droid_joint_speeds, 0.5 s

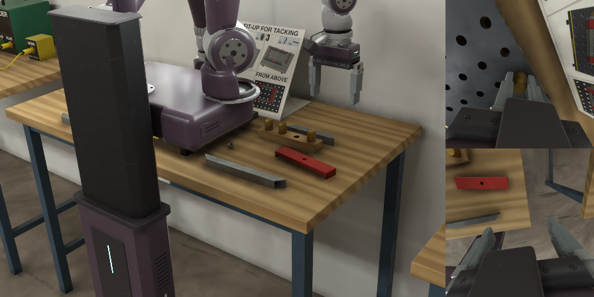R joints 41 -1 19 131 0 31 -41, 245 -349 1118, -1 0 -100, 0 -100 0, 94. L joints 5 45 20 96 0 19 44, 450 224 936, 0 0 -100, 76 -65 0, 24. Torso joints 834. Base. Camera -872 -970 1603, 68 59 -44, 64 -77 -5

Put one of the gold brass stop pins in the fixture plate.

[0.00, 0.00, 0.00, 0.00, 0.00, 0.00, 0.00, 0.00, 0.00, 0.06, 0.01, -0.04, 0.00, -0.03, 0.00, 1.00, 0.000, 0.000, 0.000, 0.000]
